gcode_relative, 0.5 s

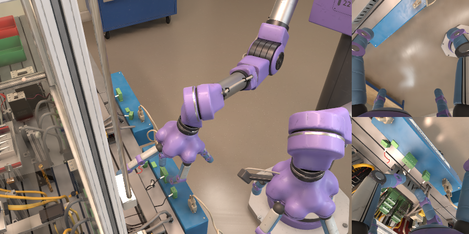R 763 -239 116, 23 -23 -95, 45 89 -10, 35, tips 0 -27 179, 146 0 158, 0 27 179, -146 0 158. L 778 137 260, -1 7 -100, -28 -96 -6, 195, tips 0 110 179, 110 0 179, 0 -110 179, -110 0 179. Camera 1239 211 986, -54 -46 -71, -64 77 -1

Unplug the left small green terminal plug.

T1 G91 G1 X4.5 Y26.2 Z-25.5 A-1.5 B-0.5 C-0.8 S35.1
T2 G91 G1 X0.0 Y0.1 Z0.0
